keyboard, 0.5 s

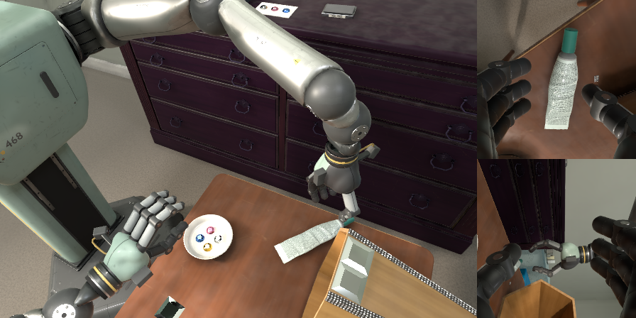R -170 535 337, 66 -1 75, -3 -100 2, 70, tips 0 -45 145, 23 42 147, 0 43 146, -23 43 147. L 157 611 397, 3 100 -5, 41 -6 -91, 50, tips 0 35 145, 23 -33 147, 0 -33 147, -23 -33 147. Camera 698, -6 75 66, 100 8 0

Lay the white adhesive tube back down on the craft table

R> x1 L> a8 r61 w15 z10 thumb 0 5 0 index 0 -5 0 middle 0 -5 0 ring 0 -5 0
